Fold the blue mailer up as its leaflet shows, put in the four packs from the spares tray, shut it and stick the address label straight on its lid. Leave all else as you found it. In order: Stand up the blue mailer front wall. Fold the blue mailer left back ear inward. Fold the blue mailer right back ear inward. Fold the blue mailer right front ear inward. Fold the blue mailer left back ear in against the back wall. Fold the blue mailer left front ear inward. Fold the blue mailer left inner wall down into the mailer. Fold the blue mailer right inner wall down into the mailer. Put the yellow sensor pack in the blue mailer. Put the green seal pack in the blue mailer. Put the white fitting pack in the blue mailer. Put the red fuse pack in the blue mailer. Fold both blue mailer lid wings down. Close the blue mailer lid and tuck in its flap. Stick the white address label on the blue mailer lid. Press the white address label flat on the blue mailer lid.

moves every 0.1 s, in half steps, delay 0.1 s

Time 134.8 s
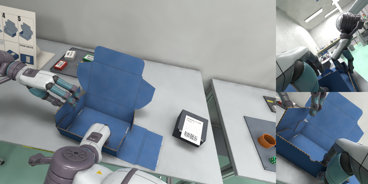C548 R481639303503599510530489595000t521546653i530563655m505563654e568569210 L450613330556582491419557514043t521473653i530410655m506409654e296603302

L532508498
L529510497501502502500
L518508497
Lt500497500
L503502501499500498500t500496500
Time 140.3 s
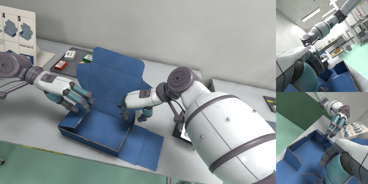C548 R511625327494600506402493518036t521530653i530586655m506586654e566560216 L460618329555583489419556517044t522474653i530410655m506409654e306607307

R502538495502498499500e501514497
R501524497502498499500
R500510500
hold
Rt500501500i500498500m500498500
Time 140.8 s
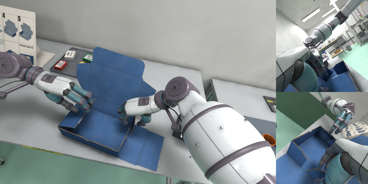C548 R511632327494599508402493517036t521530653i530586655m506586654e567564215 L460618329555583489419556517043t522474653i530410655m506409654e306607307

Rt500505500i500495500m500495500 Lt500502501
Ri500495500
Rt500504500i500495500m500495500
Rt500503500i500495500m500495500
Rt500503500i500495500m500495500
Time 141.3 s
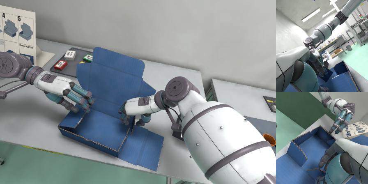C548 R511632327494600508402493517026t521534653i530580655m506581654e567564215 L460618329555583489419556517043t521474653i530410655m506409654e306607307

Rt500504500i500495500m500495500 Lt500503500
Rt500504500i500495500m500495500
Rt500504500i500495500m500495500
Rt500504500i500494500m500495500
Rt500504500i500494500m500495500
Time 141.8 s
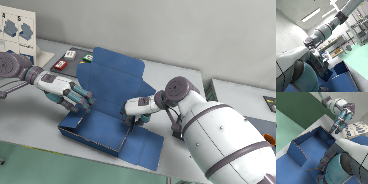C548 R511632327494600508402493517013t522539653i530572655m506573655e567564215 L461618329555583489419556517044t521474653i530410655m506409654e306607307

Rt500504500i500494500m500495500
Rt500504500i500495500m500495500
Rt500505500m500496500
Rt499500500i500498499m500499500 Lt499500500i500502500m500501500
Rt500509497i499492497m501497498 L498504501501502504500t500501500i500501500m500500501
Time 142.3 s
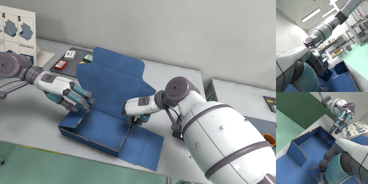C548 R511632327494600508402493517001t522544653i530565655m505566655e567564215 L461618329555583489419556517044t521474653i530410655m506409654e306607307

R500502500502500499500t502519493i499487494m501494496 L496506501501504508500t500494499i500504499m500501500
R495504493507504495500t503526490i499483493m501492496 L496506501501504508500t501487498i500508498m500504499
R493504488514506492500t503524490 L496508501501504508500t501486497i500510498m500505498
R489508483520508490500t503524491i499483493 L496506500503502507500t501482496i500512498m500507499
R489510483523510489500 L496504500503502507500t501486497i500509499m500506499
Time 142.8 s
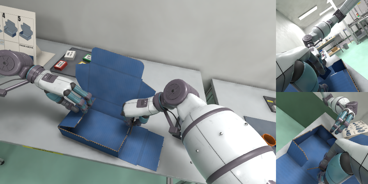C548 R510633326498599513402495519000t522546653i529563655m506565654e568563212 L459619329550586488416551519026t522462651i530418653m506413653e307606308

R487510484523512489500e518488452 L496504501503502507500t501489497i500508498m500506499
R488512485522510491500 L497506503502504510500t501494499i500505499m500506499
R489512487520508492500 L495506504502504510500t501494498i500506498m500505499
R489510489517508493500 L495504504501502508500t500494498i500507498m500504499
R495506493509504496500 L496504501502502506500m500502500
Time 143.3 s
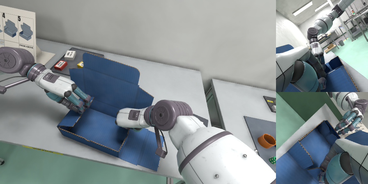C548 R508635323508594532404500527000t520546653i525563654m506564654e572562201 L458620330543590489413544523001t523446648i530428651m506423652e308604310

R497502499
hold
hold
hold
L481494506499500496500
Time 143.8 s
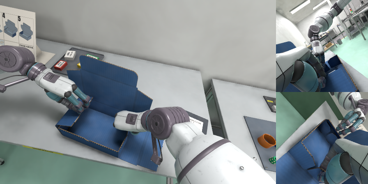C548 R507636322511593535404500529000t520546653i525563654m506564654e573561199 L457621330541591490413542524000t523445647i530430651m506424652e308603311

L459488512497502493500t498513506i500490503m500498502
Ri503482492 L443488518496504491500t498512506m500500502e454488475
L440494522496506491500t499510504i500494502m500497501
L439500524496506491500t501494498i500506499m500502499
R500502500 L440506524496506491500t502487495i500510497m500504498
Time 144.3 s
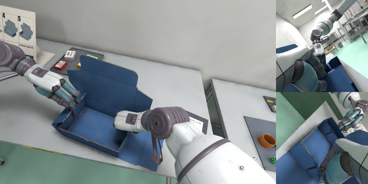C548 R507636322510593535404500529000t520546653i525563654m506564654e573561199 L448618333546588487416548525014t521456652i530421654m506422654e300601306

L445512524497504493500t501493497i500506498m500503499
L451516522497504493500t500507502i500498501m500499501
L458520519497504493500t499520505i500490503m500493502e477502481
L465522516496502491500t499515504i500493503m500496502
L474520510497500493500t499512502i500491502m500494501
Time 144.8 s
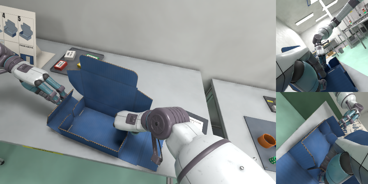C548 R507636322510593535404500529000t520546653i525563654m506564654e573561199 L434620338552583483421555527012t522455652i530424654m506421654e292602300

L481518507t500509500i499489500m500493500
L491512504499500498500t500510500i499485499m500489499
Lt500508500i499487499m500490499
Li500493500m500493499
Li501502500
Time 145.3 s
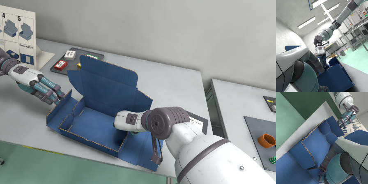C548 R507636322510593535404500529000t520546653i525563654m506564654e573561199 L430623339556581482424559527045t521472653i529406654m506407654e290603297

Li501505500m499500500
Li500506500m500501500
Li500505500m500504501
Rt505525490i503481492m500494497
Lm500503500
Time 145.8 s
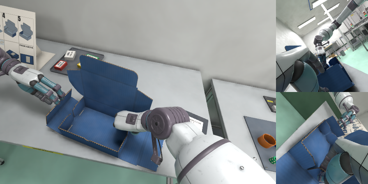C548 R507636322510593535404500529000t520546653i525563654m506564654e573561199 L430623339556581482424559526047t521475653i530409654m506406654e290603297

Ri502483492 Lm500502500
Rt503525490i499486493m500495497
Ri497488495
R500502500500500500500
R500502500i497486494m500495498
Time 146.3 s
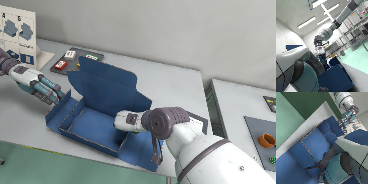C548 R507636322511593536404500529000t523546653i532564655m506564654e573561199 L430623339556581482424559526044t521475653i530410654m506409655e290603297

Ri498484493 L500500500i500500501
L494496502
L485490506
L478488509
L474488510i500500499
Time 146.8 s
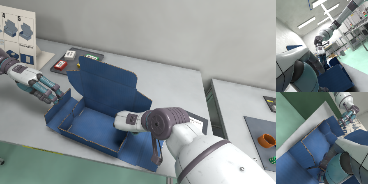C548 R507636322510593536404500529000t522546653i530564655m505564654e573561198 L429622340556581482424559527044t521474653i530410655m506409655e289603296

L470490512497500499500i500499499
L469496514
L471508514499500498500e486490493
L477520511
L486526508499500498500
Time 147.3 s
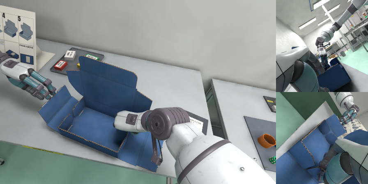C548 R507636322510593536404500529000t522546653i530564655m505564654e573561198 L421620342557580481424560526045t521474653i530409654m506409655e285600294

L495532504
L503534501499500498500
L506530500
L506520500
hold
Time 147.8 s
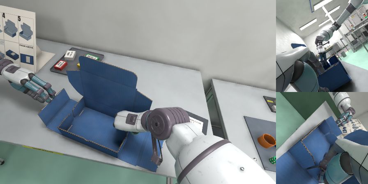C548 R507636322510593536404500529000t522546653i530564655m505564654e573561198 L420627343558579481425561526045t521474653i530409654m506410654e285603293

hold
L500500500
L500500500
L500490500
L502476499500502500500
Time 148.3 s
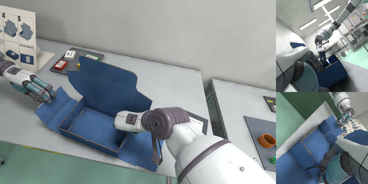C548 R507636322510593536404500529000t522546653i530564655m505564654e573561198 L420628343558579481425561526045t521474653i530409654m506409655e286604293

L502468499
L501470502e498486507
L488476507499500498500
L473484513499500496500
L463498515
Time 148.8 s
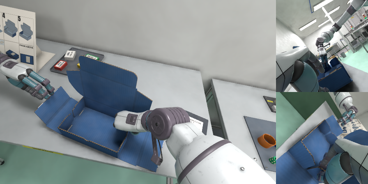C548 R507636322510593536404500529000t522546653i530564655m505564654e573561198 L419621344558579480426562526045t521474653i530409654m506409655e285601294

L463508515
L470518512497500499500
L480524508e493498494
Rt501524491i498483493 L493530503
L501532502499500498500
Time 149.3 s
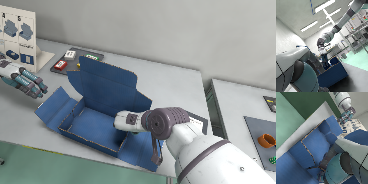C548 R507636322510593536404500529000t522546653i530564655m505564654e573561198 L411625347560577479427563525045t521474653i530409654m506409655e282600291

L508534499
Ri501481492 L514530497
L511520496
hold
hold
